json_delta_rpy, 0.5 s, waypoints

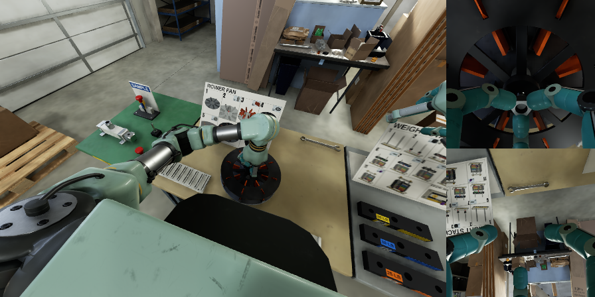R 506 -319 439, 56 -10 -82, 60 73 32, 60, tips 0 -38 146, 33 19 146, -33 19 146. L 437 17 123, 0 0 -100, 74 -67 0, 14, tips 0 16 132, 13 -6 131, -13 -7 131. Base. Head 19 52. Camera 97 23 676, 57 20 -79, 33 -94 0

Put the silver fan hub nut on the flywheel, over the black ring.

{"right": {"position": {"x": 0.0, "y": -0.5, "z": -0.2}, "thumb": {"thumb_x": 0.0, "thumb_y": 0.5, "thumb_z": 0.0}, "index": {"index_x": -0.1, "index_y": -0.7, "index_z": -0.1}, "middle": {"middle_x": 0.6, "middle_y": -0.5, "middle_z": 0.0}}, "left": {"position": {"x": -0.3, "y": 0.5, "z": -0.6}, "rotation": {"roll": 0.0, "pitch": 0.2, "yaw": -55.6}, "grip": 0.12, "thumb": {"thumb_x": 0.0, "thumb_y": 2.1, "thumb_z": 0.0}, "index": {"index_x": 2.5, "index_y": -1.5, "index_z": 0.2}, "middle": {"middle_x": -2.0, "middle_y": -1.2, "middle_z": 0.1}}, "base": {"forward": 0.2, "left": 0.0, "turn_left": 0.0}}
